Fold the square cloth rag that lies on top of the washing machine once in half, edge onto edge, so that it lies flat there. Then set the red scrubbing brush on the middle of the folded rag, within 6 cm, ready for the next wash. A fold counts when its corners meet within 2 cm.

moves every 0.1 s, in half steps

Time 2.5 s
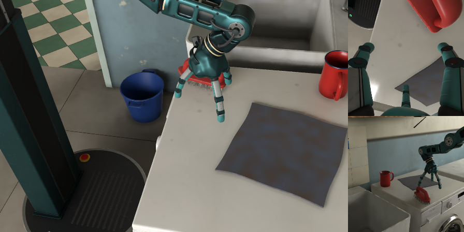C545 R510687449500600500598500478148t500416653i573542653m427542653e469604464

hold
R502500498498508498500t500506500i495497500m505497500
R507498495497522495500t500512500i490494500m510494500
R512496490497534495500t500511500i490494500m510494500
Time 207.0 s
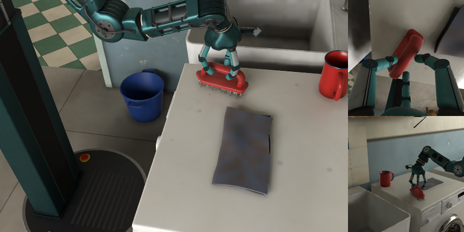C545 R521685475500600500451500413043t500472652i526515652m474515652e450640474

Rt500505500i496498500m504498500
Rt500499500i496498500m504498500
Rt500499500i495497500m504498500
Rm499500500
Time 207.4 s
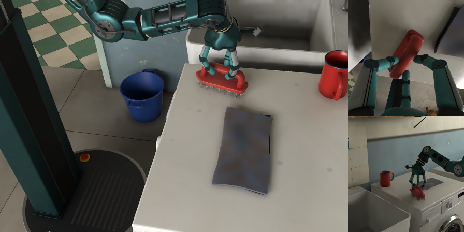C545 R521685475500600500451500413037t500472653i523513653m477513652e450640474

Ri495497500
Ri495497499
Ri494497499
Ri494497499
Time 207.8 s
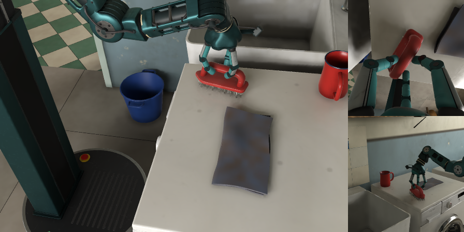C545 R521685475500600500451500413036t500471653i520511653m476514652e450640474

Rt500503499i498499499m501500500
Rt500507498i494496497m506496498
Rt500512496i489493494m511493496
Rt500513495i485491492m513492494
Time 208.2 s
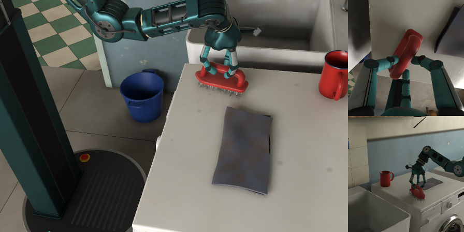C545 R521685475500600500451500413030t500473653i518510652m480511651e450640474

Rt500513495i486492493m510494496
Ri488493494m507496497
Rt500513495i489493494
Ri489493494
Ri490492494m505496497
Ri490492494m505496497
R500486500i490492495m505496498
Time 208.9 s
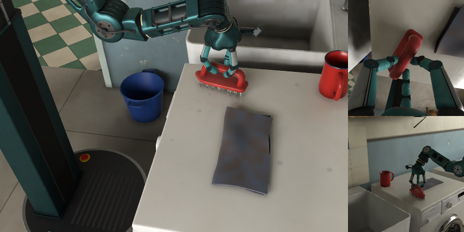C545 R521685475500600500451500413028t500472653i516509652m482510650e450640474

R500460500i490492495m505496498
R502440490500502500500i491491495m505495498
R504436472500508500500i491491495m505495498
R505450456500520500500i491491495m505495498
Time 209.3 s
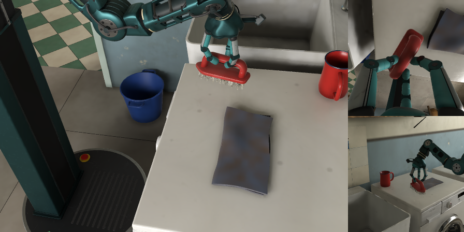C545 R522673471500600500447500415028t500472653i516509652m482510651e452638473

R507472446500536500500i491490494m505495497
R509492437500546500500i491490495m504495497
R511498429500548500500i491490495m504495497
R512498423500548500500i492490495m504495498
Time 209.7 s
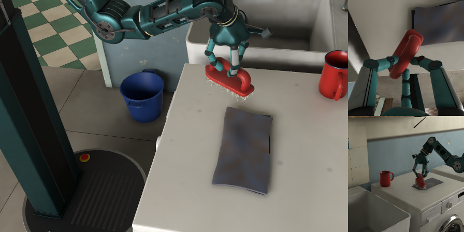C545 R524671457500600500422500438028t500472653i516509652m482510650e453637468

R510496420500548500500i492489495m504495498
R511496418498548500500i492489495m503495498
R510498420498548500500i492489495m503494498
R512498421498548500500i492489495m503494498
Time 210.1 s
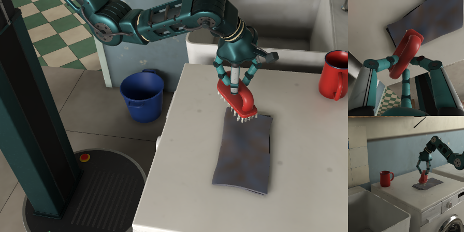C545 R527671439500600500405500469028t500472653i516509652m482510651e453634462

R512498421498548500500i492489495m503494498
R512498421498548498500t500514494i492489494m503494498
R512498425498548498500i493489494m503494498
R508498432500546500500i493489494m502494498
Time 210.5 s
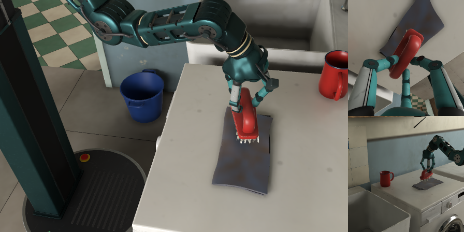C545 R529671423500600500400500505028t500472653i516509651m482510651e456630456

R507502444500540500500i493489495m502494498
R507510458498528500500i493488495m502494498
R503522474i493489495m502494498
R501524486498502500500i493489495m502494498
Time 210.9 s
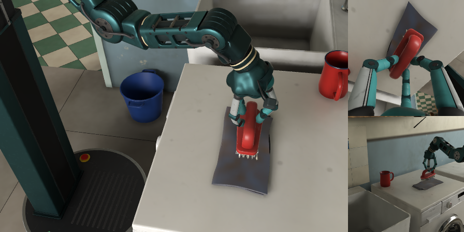C545 R530674414500600500402499522028t500473653i516510651m482511651e457626452

R501514496i493489495m502494498
R500504500i493489495m502494498
Ri493489495m501494498
Ri493489495m501494498
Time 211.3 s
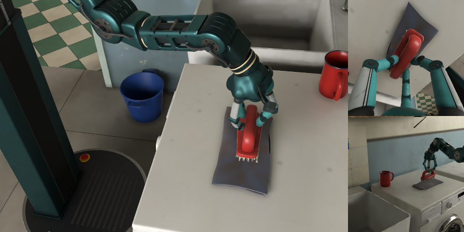C545 R530675414500600500402500521029t500473653i516510651m482511650e457626452

Ri493489495m501494498
Ri493489496m501493499
R500506500i493489495m501493499
R500516500i493489495m501493499
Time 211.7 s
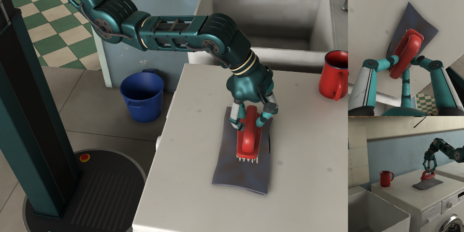C545 R530676414500600500402500521029t500473653i517510652m482511651e457626452

R500522500i493489495m501493498
R500524500i493489495m501493498
R500522500i493489495m500493498
R500520502i493489495m500493499
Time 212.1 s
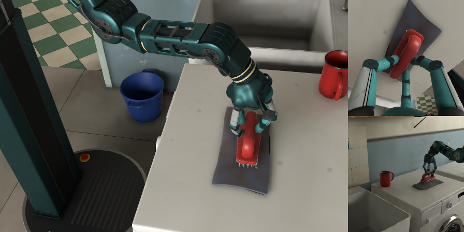C545 R530681414500600500402500521029t500473653i517510652m482511650e457627452

R500514500i493489495m500493499
Ri493489495m500493499
Ri493489495m500493499
Ri493489495m500493499
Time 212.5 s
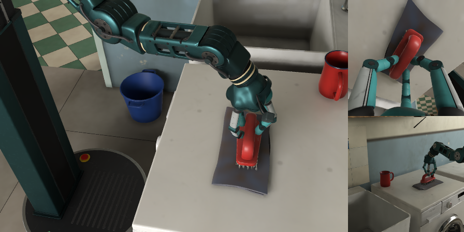C545 R530683414500600500402500521029t500473652i517510652m481511650e457627452

Ri493489495m500493499
Ri493489495m500493499
Rt500507498i496494498m500496500
Rt500499500i499500500m501500500
Ri501500500m499501500
Rt500499500i502501500m498501500
R500502500t500499500i502501500m497502500
Rt500498500i503502500m497502500
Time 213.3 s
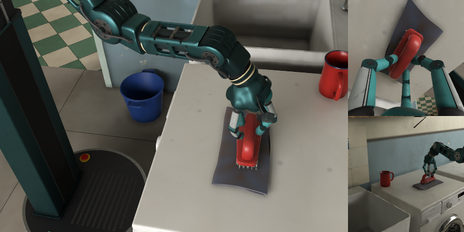C545 R530683414500600500402500521034t500470653i519511652m479512651e457627452

Rt500495499i510506500m493504501
Rt500497499i511506500
Rt500500499i507504500m494503501
Rt500501500m497502501
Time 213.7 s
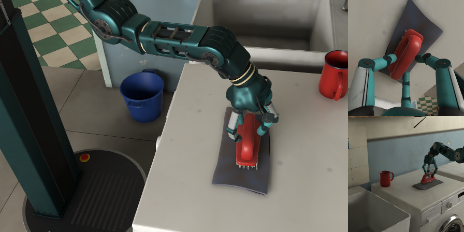C545 R530683414500600500402500521048t500467652i528516652m473516652e457627452

hold
hold
R500482500t500493500i506503500m494504500
R500464500t500488500i511506500m489506500
R500444500t500488500m489506500
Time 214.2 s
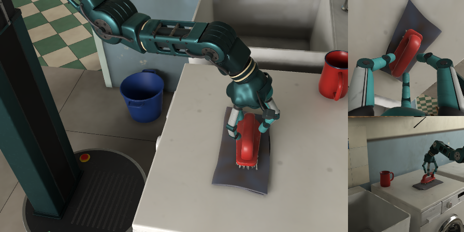C545 R530679414500600500402500521060t500461652i533519652m467519652e457627452

R495432503t500493500i507504500
R484428509
R466434517
R450450526
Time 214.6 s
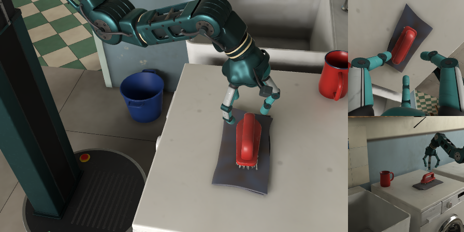C545 R527664416501600500402501521075t500454652i539523652m460523652e456628453

R441468531
R445482527
R461490521
R479496512
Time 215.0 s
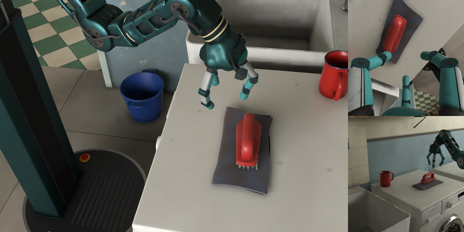C545 R516659422501600499402501521075t500454652i540523652m460523652e450635456

R491500504
R498500502
hold
hold
